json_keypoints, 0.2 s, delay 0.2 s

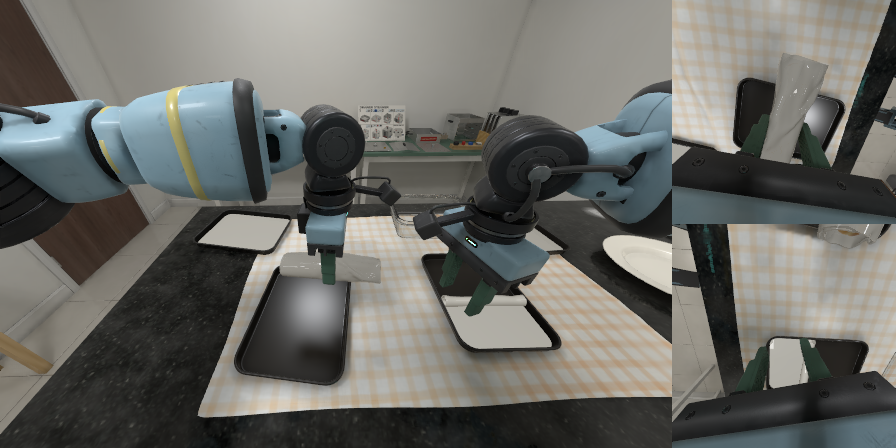R 430 -188 123, 0 -1 -100, 95 31 0, 44. L 482 11 126, 0 0 -100, -100 10 0, 40. Base. Head 0 35. Camera 210 2 405, 82 0 -57, 0 -100 0
{"right": {"points": [430.4, -186.9, 242.8, 399.9, -197.9, 122.9, 460.9, -178.1, 122.7]}, "left": {"points": [482.5, 10.8, 246.0, 452.1, 13.7, 126.1, 512.0, 7.7, 125.9]}, "base": [0.0, 0.0, 0.000], "head": [0.002, 0.612]}

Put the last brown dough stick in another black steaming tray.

{"right": {"points": [430.7, -188.3, 242.4, 400.2, -199.2, 122.5, 461.2, -179.4, 122.3]}, "left": {"points": [482.6, 9.2, 246.2, 453.2, 12.2, 126.3, 511.0, 6.4, 126.1]}, "base": [1.6, -14.0, -0.006]}
